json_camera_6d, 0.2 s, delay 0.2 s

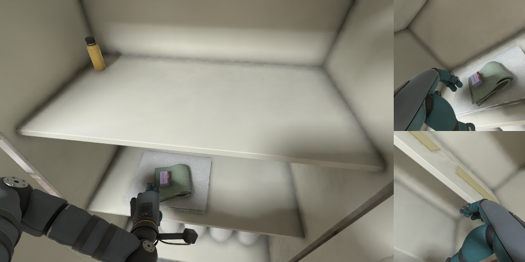R 66 -142 70, 12 45 89, 19 -89 42, 96, tips 15 -12 123, 21 106 124, 4 106 125, -13 107 122, -28 104 102. L -124 229 614, -6 40 91, 17 91 -39, 70, tips 15 -4 124, 24 -89 126, 7 -89 126, -10 -40 66, -21 -39 59. Camera 1263, 0 -71 -71
{"right": {"position": [0.066, -0.142, 0.070], "rotation": [-0.976, -0.115, 0.187, 0.186, -0.887, 0.424], "gripper": 0.096, "thumb": [0.015, -0.012, 0.123], "index": [0.021, 0.106, 0.124], "middle": [0.004, 0.106, 0.125], "ring": [-0.013, 0.107, 0.122], "little": [-0.028, 0.104, 0.102]}, "left": {"position": [-0.124, 0.229, 0.614], "rotation": [0.983, -0.130, 0.127, 0.170, 0.906, -0.388], "gripper": 0.070, "thumb": [0.015, -0.004, 0.124], "index": [0.024, -0.089, 0.126], "middle": [0.007, -0.089, 0.126], "ring": [-0.010, -0.040, 0.066], "little": [-0.021, -0.039, 0.059]}}

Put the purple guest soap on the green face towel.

{"right": {"position": [0.066, -0.142, 0.070], "rotation": [-0.976, -0.116, 0.187, 0.186, -0.887, 0.423], "gripper": 0.096, "thumb": [0.015, -0.012, 0.123], "index": [0.021, 0.106, 0.124], "middle": [0.004, 0.106, 0.125], "ring": [-0.013, 0.107, 0.122], "little": [-0.028, 0.104, 0.102]}, "left": {"position": [-0.124, 0.232, 0.611], "rotation": [0.984, -0.129, 0.126, 0.168, 0.905, -0.391], "gripper": 0.070, "thumb": [0.015, -0.004, 0.124], "index": [0.024, -0.089, 0.126], "middle": [0.007, -0.090, 0.126], "ring": [-0.010, -0.040, 0.066], "little": [-0.022, -0.039, 0.059]}}
